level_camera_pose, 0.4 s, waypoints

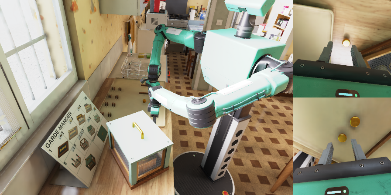R 70 753 1150, 0 100 0, -64 0 76, 46. L 78 750 855, 1 100 0, -12 0 -99, 46. Base. Camera 837, 2 56 83, 100 -4 0
R518688537500600500436500576046 L519687464501600500488500401046 B500500500

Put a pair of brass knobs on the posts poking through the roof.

R519700538500600500436500577046 L515697461501600500486500401046
